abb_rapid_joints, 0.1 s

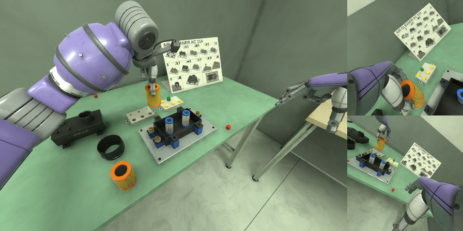R joints 109 91 -58 116 99 -71 1, 439 -349 1052, -1 0 -100, 90 43 -1, 96, tips 15 -12 123, 23 106 124, 6 106 125, -10 41 66. L joints 109 24 -57 94 43 -104 61, 608 80 1039, 0 0 -100, -98 -18 0, 48, tips 15 -11 124, 24 -74 125, 6 -75 126, -11 -43 56. Torso joints 380. Base. Head 0 41. Camera 186 0 1267, 75 0 -66, 0 -100 0
T_ROB_R: MoveAbsJ [108.9,91.2,-58.5,116.5,98.8,-71.4,1.2], vmax, fine, tool0;
T_ROB_R: g_MoveTo 96.0;
T_ROB_R: Set_thumb [15.3,-12.4,123.0];
T_ROB_R: Set_index [23.2,106.4,124.0];
T_ROB_R: Set_middle [6.0,105.9,125.5];
T_ROB_R: Set_ring [-9.9,40.6,66.0];
T_ROB_L: MoveAbsJ [108.7,23.6,-56.9,94.1,43.3,-104.4,61.1], vmax, fine, tool0;
T_ROB_L: g_MoveTo 48.5;
T_ROB_L: Set_thumb [15.2,-11.2,124.3];
T_ROB_L: Set_index [24.1,-74.4,125.1];
T_ROB_L: Set_middle [6.3,-75.1,125.5];
T_ROB_L: Set_ring [-10.7,-43.1,55.8];
Set_torso [380.3];
Set_base [0.0,0.0,0.0];
Set_head [0.1,41.2];

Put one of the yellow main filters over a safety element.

T_ROB_R: MoveAbsJ [109.0,91.2,-58.5,116.5,98.9,-71.4,1.2], vmax, fine, tool0;
T_ROB_R: Set_thumb [15.3,-12.4,123.1];
T_ROB_R: Set_index [23.1,105.8,124.6];
T_ROB_R: Set_middle [6.0,105.7,125.4];
T_ROB_R: Set_ring [-9.9,40.6,66.1];
T_ROB_L: MoveAbsJ [110.2,16.8,-60.0,92.2,42.3,-105.9,65.8], vmax, fine, tool0;
T_ROB_L: g_MoveTo 33.7;
T_ROB_L: Set_thumb [16.0,-30.2,121.6];
T_ROB_L: Set_index [22.9,-64.7,123.3];
T_ROB_L: Set_middle [6.1,-65.5,122.8];
T_ROB_L: Set_ring [-10.7,-43.2,55.8];
Set_base [0.3,-0.1,0.0];
